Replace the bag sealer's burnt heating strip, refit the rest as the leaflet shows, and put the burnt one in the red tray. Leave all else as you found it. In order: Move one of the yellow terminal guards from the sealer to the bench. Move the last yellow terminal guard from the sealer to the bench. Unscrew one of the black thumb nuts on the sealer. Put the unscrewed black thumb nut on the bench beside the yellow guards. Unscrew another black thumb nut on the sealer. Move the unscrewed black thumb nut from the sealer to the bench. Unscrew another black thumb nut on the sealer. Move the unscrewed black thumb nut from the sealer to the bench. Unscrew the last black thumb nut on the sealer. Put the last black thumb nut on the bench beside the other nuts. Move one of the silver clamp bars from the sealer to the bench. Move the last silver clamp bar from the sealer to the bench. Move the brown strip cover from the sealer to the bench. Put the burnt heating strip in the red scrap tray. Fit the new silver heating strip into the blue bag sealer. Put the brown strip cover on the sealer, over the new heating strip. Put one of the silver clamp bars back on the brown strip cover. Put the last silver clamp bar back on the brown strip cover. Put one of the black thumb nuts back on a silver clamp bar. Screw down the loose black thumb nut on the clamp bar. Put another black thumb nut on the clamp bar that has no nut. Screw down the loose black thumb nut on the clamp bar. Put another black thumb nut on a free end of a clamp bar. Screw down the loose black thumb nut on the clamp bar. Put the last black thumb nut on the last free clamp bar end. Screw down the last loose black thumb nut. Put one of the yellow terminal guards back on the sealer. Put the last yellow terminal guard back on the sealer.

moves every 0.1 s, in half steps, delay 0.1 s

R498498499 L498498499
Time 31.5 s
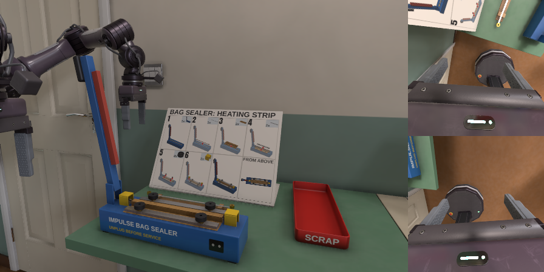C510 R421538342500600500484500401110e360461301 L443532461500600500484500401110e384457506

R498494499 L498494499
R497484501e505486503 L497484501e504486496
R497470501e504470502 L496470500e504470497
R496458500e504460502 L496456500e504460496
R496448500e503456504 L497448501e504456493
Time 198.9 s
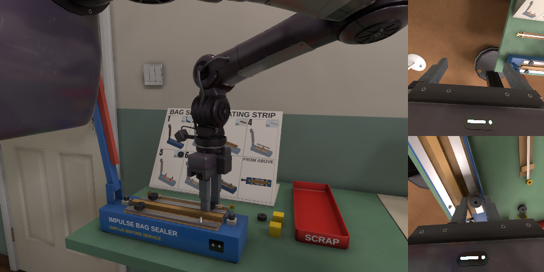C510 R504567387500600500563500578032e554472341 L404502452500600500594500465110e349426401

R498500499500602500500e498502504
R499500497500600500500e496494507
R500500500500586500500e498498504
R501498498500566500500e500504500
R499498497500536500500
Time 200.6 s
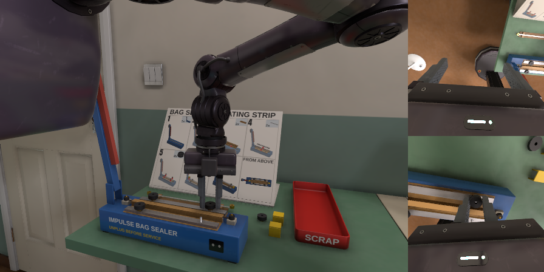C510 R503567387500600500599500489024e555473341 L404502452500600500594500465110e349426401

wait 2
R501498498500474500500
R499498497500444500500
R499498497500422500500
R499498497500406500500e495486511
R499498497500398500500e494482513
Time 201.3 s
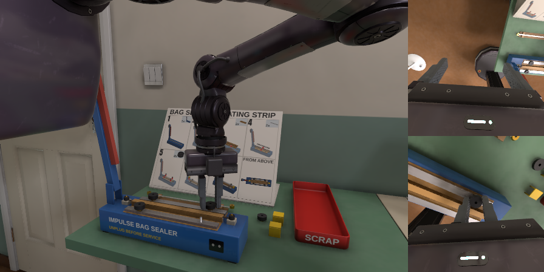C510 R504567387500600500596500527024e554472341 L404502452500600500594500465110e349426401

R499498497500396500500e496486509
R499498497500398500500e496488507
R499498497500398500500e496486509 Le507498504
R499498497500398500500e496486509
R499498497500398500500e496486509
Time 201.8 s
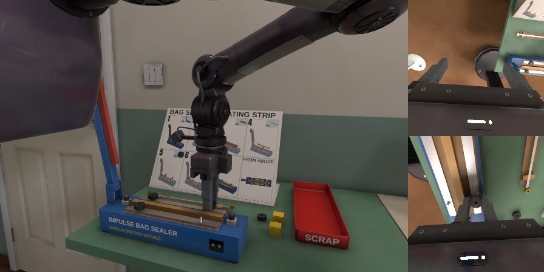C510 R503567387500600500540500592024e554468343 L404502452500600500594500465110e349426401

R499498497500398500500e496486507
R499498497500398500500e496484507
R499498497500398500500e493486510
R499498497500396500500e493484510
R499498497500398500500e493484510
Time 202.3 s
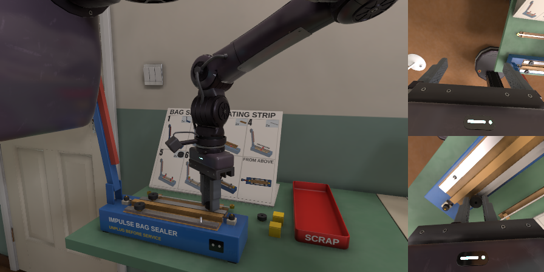C510 R503567387500600500437500578024e553463345 L404502452500600500594500465110e349426401

R499498497500398500500e493484510
R499498497500398500500e494484508
R499498497500396500500e494488508
R499498497500396500500e499502502
R499500497500398500500
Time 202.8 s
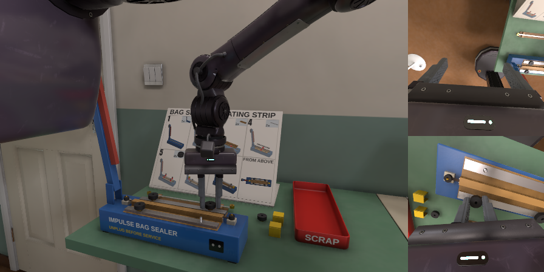C510 R503567387500600500401500490024e551459346 L404502452500600500594500465110e349426401

R499498497500398500500
R499498497500398500500e503504499
R499498497500398500500
R499498497500398500500
R499498497500398500500e499504502
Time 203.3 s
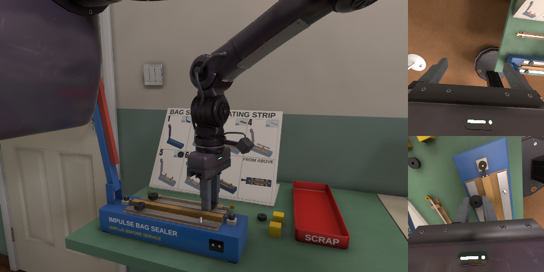C510 R503567387500600500445500416024e551459346 L404502452500600500594500465110e349426401

R499500497500400500500e500506500
R499500497499414502500
R499500497500434500500
R499500497500464500500
hold
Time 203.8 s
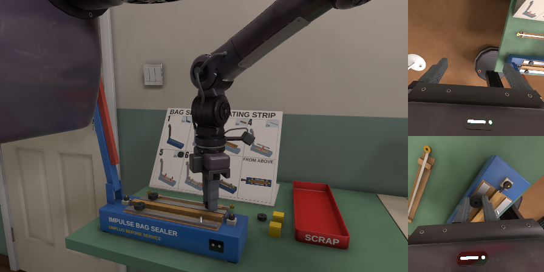C510 R503567387500600500536500407024e551458346 L404502452500600500594500465110e349426401

hold
R499500497500500500514
R499500497500500500508
hold
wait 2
R500498500
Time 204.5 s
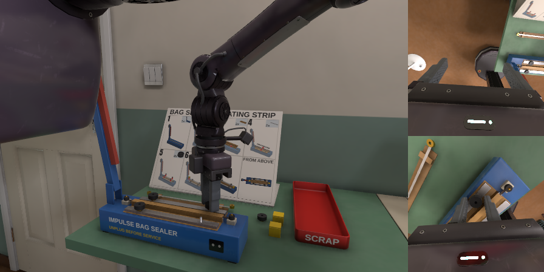C510 R503567387500600500541500409032e551458346 L404502452500600500594500465110e349426401

R500498500500504500500
R501498498500526500500
R502498496500554500500
R501500498500578500500
R501500498500594500500
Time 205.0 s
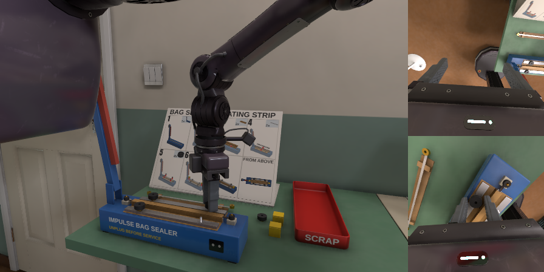C510 R503567387500600500520500402032e551459346 L404502452500600500594500465110e349426401

R501500498500600500500e504514497
R499498497500602500500e504512497
R498498499500602500500e504514497
R499500497500602500500e501516498 Le504506504
R501500498501602498500
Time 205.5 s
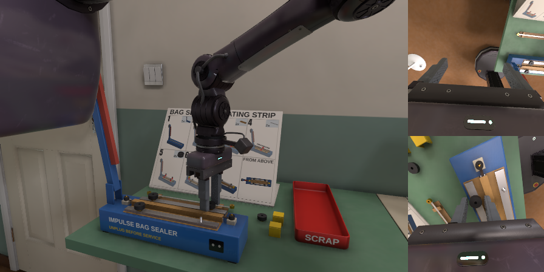C510 R503567387500600499439499420032e553463344 L404502452500600500594500465110e349425401

R501498498501602498500
R499498497500602500500
R499500497500604500500
R501500498500604500500e500510500
R501498498500602500500
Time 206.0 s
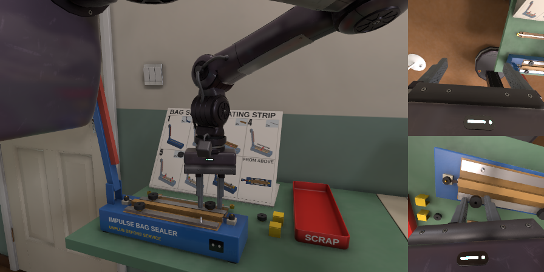C510 R503567387500600500401500517032e554468343 L404502452500600500594500465110e349426401

R499498497500602500500
R499500497500602500500
R499500497500602500500
R498498499500602500500e499508502
R501498498501602498500
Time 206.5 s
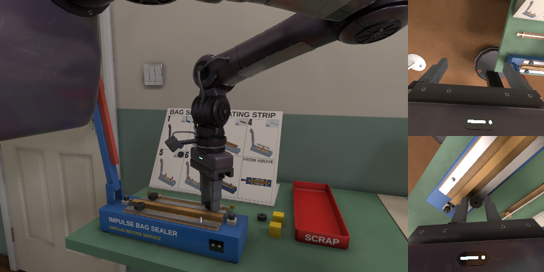C510 R503567387499600500461500592032e554472341 L404502452500600500594500465110e349427401

R501498498501602498500e498500504
R499500497500602500500e496492507
R498500499499602502500e498500504
R499500497499602502500e501510498
R501498498500602500500e499502502
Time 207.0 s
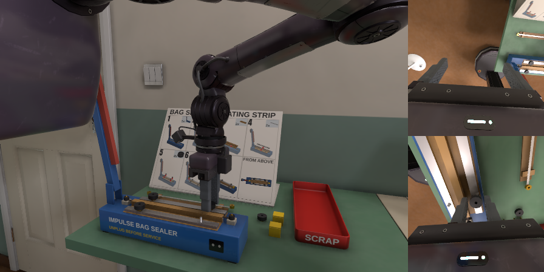C510 R503567387500600500547500589032e554472341 L404502452500600500594500465110e349426401

R500498500500602500500e496492507
R498500499500600500500e497498505
R499500497500584500500
R499498497500564500500
R500498496500536500500
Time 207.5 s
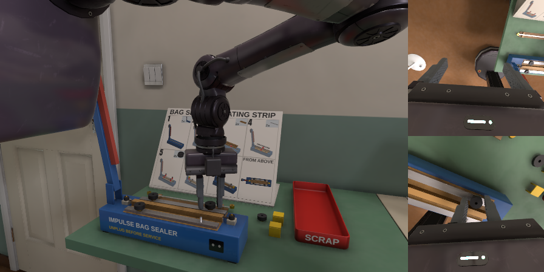C510 R503567387500600500600500506032e554473341 L404502452500600500594500465110e349427401

R501498498500512500500
hold
hold
hold
R497498496500500500496
hold
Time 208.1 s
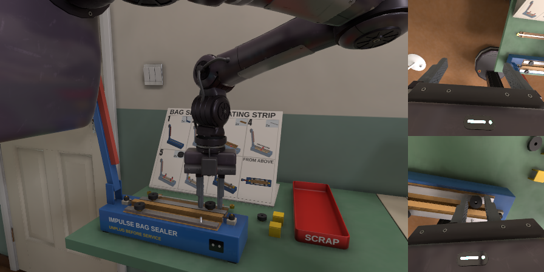C510 R503567387500600500599500489032e554474341 L404502452500600500594500465110e349427401

hold
hold
R501500498500500500496
hold
R498498499500500500496
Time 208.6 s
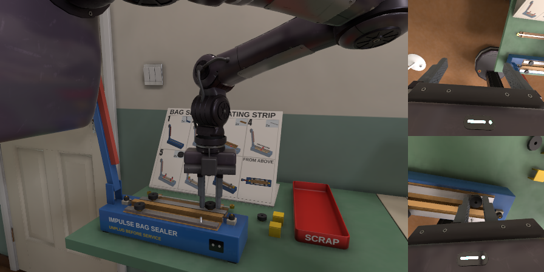C510 R503567387500600499599500489024e554473341 L404502452500600500594500465110e349427401

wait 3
R498498499502474501500
R498498499502444501500
R498498499500420500500e496488509
R498498499500406500500e495484511
R498498499502400501500e496486507
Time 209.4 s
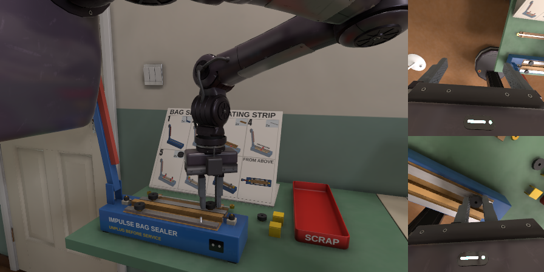C510 R504567387500600500596500527024e554472341 L404502452500600500594500465110e349426401

R498498499502398501500e496486507
R498498499500396500500
R496500498500396500500
R496500498500398500500
R496500498500398500500e496486509
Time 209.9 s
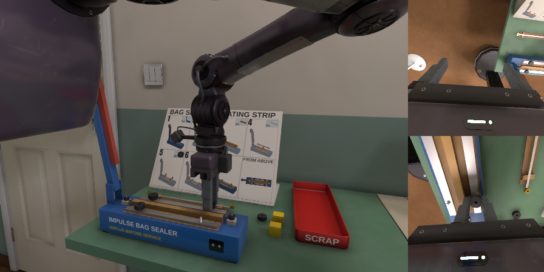C510 R504567387500600500530500595024e554468343 L404502452500600500594500465110e349427401

R496500498500398500500e496482509
R497500496500398500500e496484507
R497500496499398502500e497486505
R497500496499396502500e497486505
R499500497500398500500e494486508
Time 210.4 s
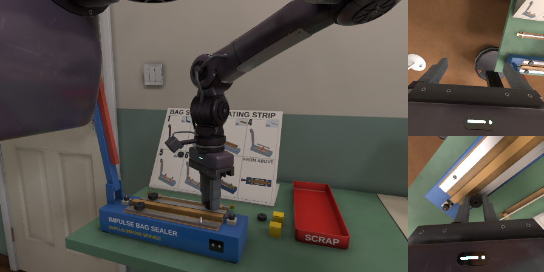C510 R503567387501600500445500584024e553464344 L404502452500600500594500465110e349426401

R499500497500398500500e494484508
R499500497500398500500e494486508
R499500497500396500500e493484510
R499500497499396502500e493484510
R499500497499398502500e499500502
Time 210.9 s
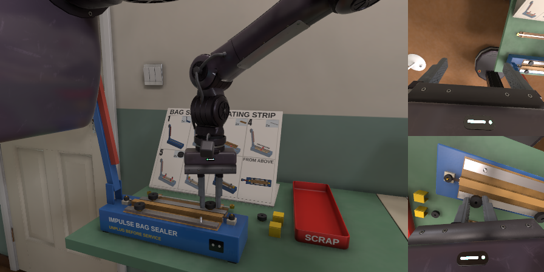C510 R503567387500600500400500500024e551459346 L404502452500600500594500465110e349427401

R499500497500398500500e500506500
R499500497500398500500e499502502
R499500497500398500500e502506501
R499500497500398500500
R499500497500398500506
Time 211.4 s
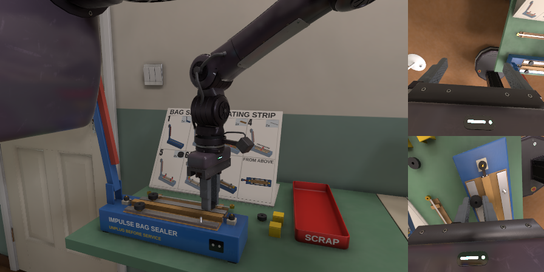C510 R503567387500600500454500411024e551459346 L404502452500600500594500465110e349426401

R499500497500400500500e500506500
R499500497500414500500
R499500497500434500500
R499500497500464500500
hold
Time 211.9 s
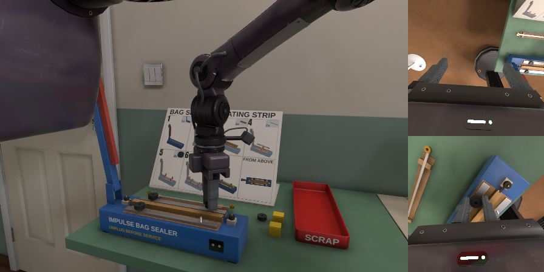C510 R503567387500600500536500407024e551459346 L404502452500600500594500465110e349427401

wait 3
R499500497500500500515
R499500497499500502508
hold
R499500497500500500500
hold
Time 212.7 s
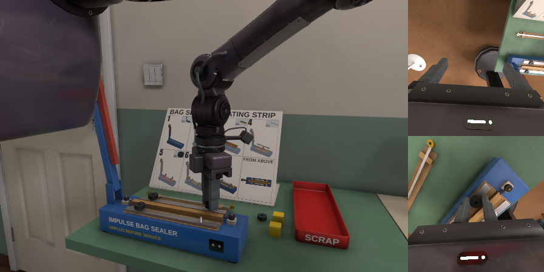C510 R503567387500600500540500409024e551458346 L404502452500600500594500465110e349427401

R501498498500500500496
hold
hold
R498500499500514500500
R498500499500540500500
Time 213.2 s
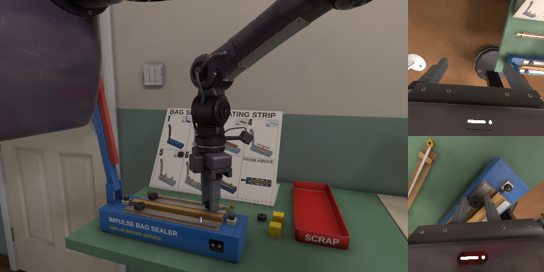C510 R503567387500600500541500409032e551458346 L404502452500600500594500465110e349427401

R499498497500566500497
R501498498501588498500
R501498498501598498500
R501500498500602500507
R501500498500602500500e501512498
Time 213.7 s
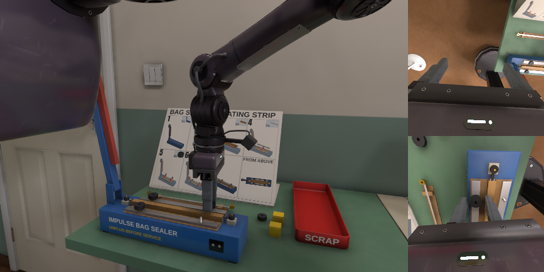C510 R503567387500600500465500406032e552462345 L404502452500600500594500465110e349427401

R501498498500602500500e500510500
R498496499502602501500e502514496
R499498497502602501500
R500500496500602500500
R501498498500602500500
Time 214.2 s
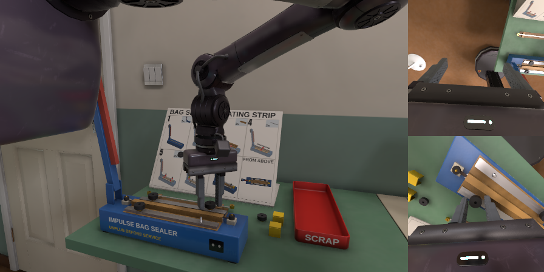C510 R503567387499600500405500468032e554466343 L404502452500600500594500465110e349427401

R501500498500602500500
R499500497500602500500e496510503
R499500497498602499500
R498500499500602500500
R499500497500602500500
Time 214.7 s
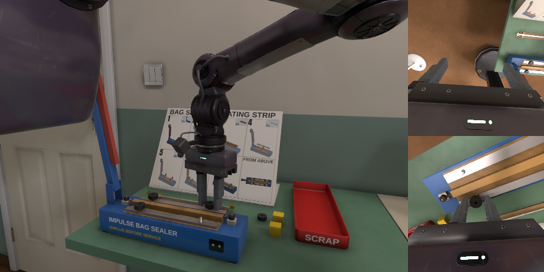C510 R503567387500600500421500562032e554470342 L404502452500600500594500465110e349426401

R501498498500602500500
R501498498500602500500e497500505
R499498497500604500500e498488508
R499498497500602500500e497496505
R499498497500602500500e496506503
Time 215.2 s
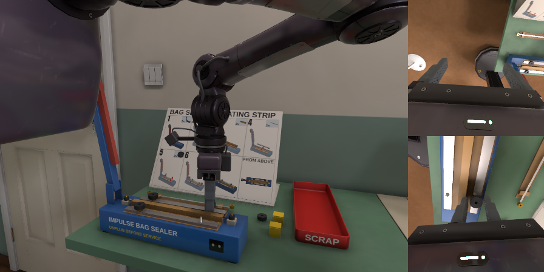C510 R503567387500600500519500598032e554472341 L404502452500600500594500465110e349427401

R499500497500602500500e499504502
R499500497500602500500e496494507
R499498497500602500500e498500504
R500496500500602500500e500508500
R501500498500594500500e501512498
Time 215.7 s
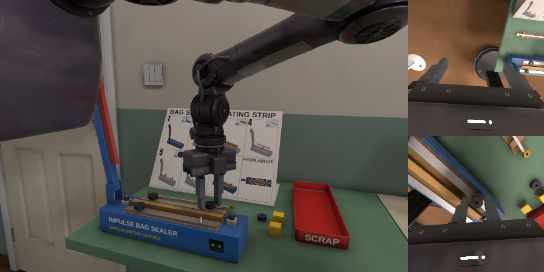C510 R503567387500600500588500548032e554472341 L404502452500600500594500465110e349427401

R501498498500576500500e497510501
R499498497500550500500
R499500497500522500500
hold
hold
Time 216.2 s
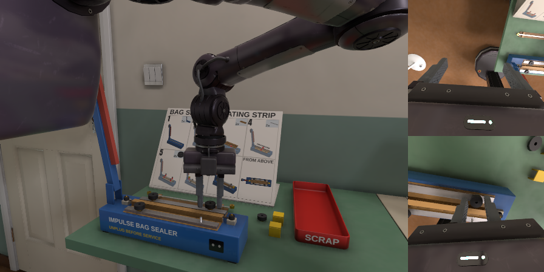C510 R503567387500600500599500489032e554474341 L404502452500600500594500465110e349426401

hold
R501500498
R500502500500500500496
hold
hold
R501498498500500500496
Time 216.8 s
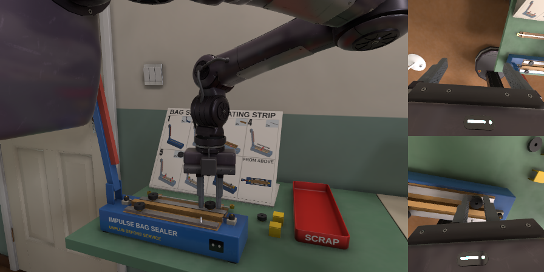C510 R503567387500600500599500489028e554474341 L404502452500600500594500465110e349426401

hold
R499498497500500500496
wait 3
R499498497500500500496
hold
hold
R499498497500474500500
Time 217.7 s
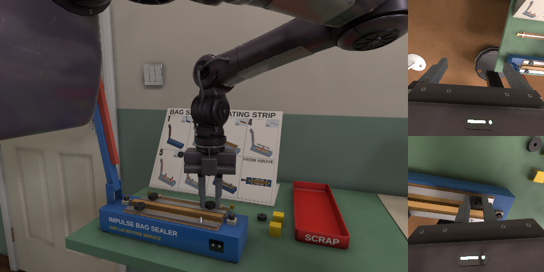C510 R504567387500600500599500489023e554474341 L404502452500600500594500465110e349426401

R499498497500444500500
R498498499500420500500
R498498499500406500500e498486508
R499498497500400500500e498482508
R499498497500398500500e496484509
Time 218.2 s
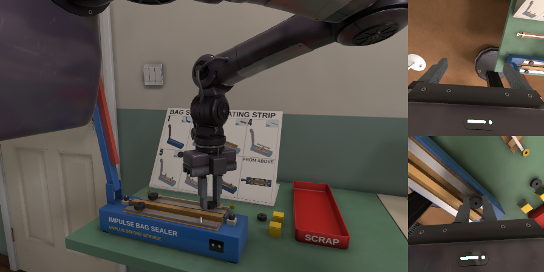C510 R503567387500600500584500554023e554472342 L404502452500600500594500465110e349426401

R499498497500398500500e496486507
R501498498500398500500e496486507
R501498498500398500500e499486506
R500498500500398500500e496488507 Le507500504
R500498500500396500500e496488509
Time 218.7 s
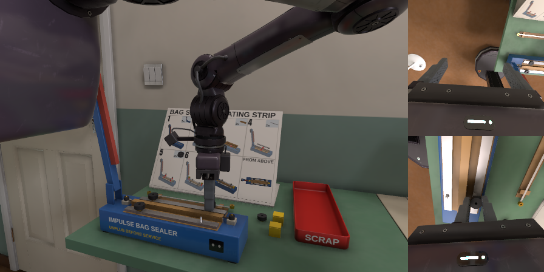C510 R503567387500600500502500600023e554468343 L403502452500600500594500465110e349427401

R500498500500396500500e496486509
R500498500500398500500e496486507
R501500503500398500500e496484509
R501500503500398500500e492484512
R499500502502398501500e494484508
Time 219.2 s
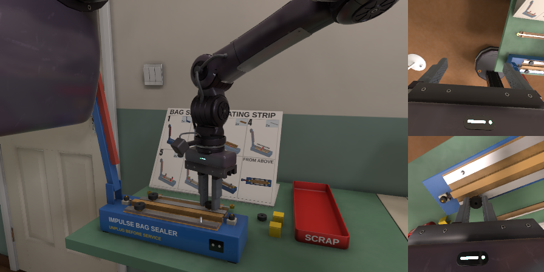C510 R503567387500600499417500556023e553464344 L404502451500600500594500465110e349426401

R499500502502398501500e495486506
R499500502502398501500e493484510
R498500504502398501500
R498500504502398501500
R496500503502398501500e500504500
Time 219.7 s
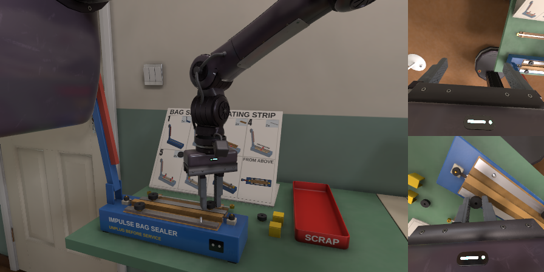C510 R503567387500600499408500461023e551459346 L404502451500600500594500465110e349426401

R496500503502396501500
R496500503499396502500
R495500502500398500500e498504504
R496500500502398501500e501506498
R496500500501400503500
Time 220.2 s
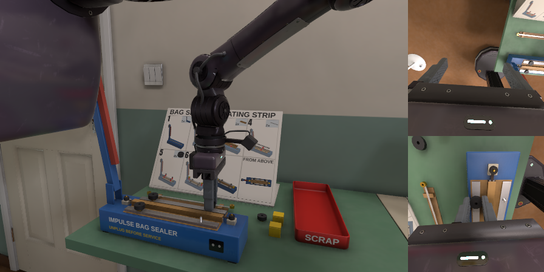C510 R504567387501600500482500402023e551459347 L404502452500600500594500465110e349427401

R496500500499414502500
R496500500500434500500
R496500500502464501500
hold
hold
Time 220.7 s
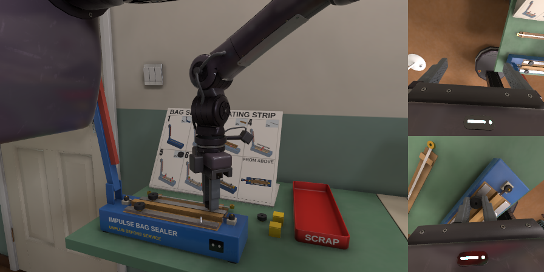C510 R504567387501600500541500409023e550457347 L404502452500600500594500465110e349427401

R499498497500500500500
hold
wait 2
R498498499500500500514
R498498499500500500509
hold
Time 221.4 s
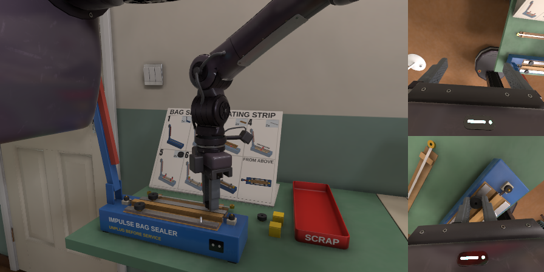C510 R504567387501600500541500409023e550456347 L404502452500600500594500465110e349427401

hold
R499500497500502500500
R499500497500522500500
R499500497499548502500
R499500497500574500500
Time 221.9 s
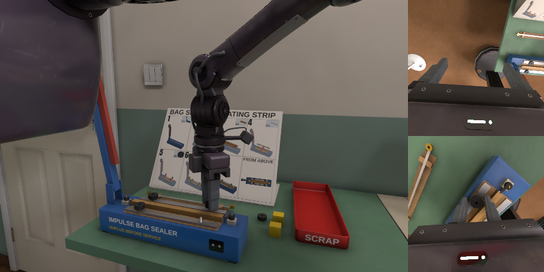C510 R503567387500600500529500404032e550457347 L404502452500600500594500465110e349427401

R499500497500592500500
R498498499502600501500
R499498497500602500500e504514496
R500500496500602500500e500512500
R501500498501602498500
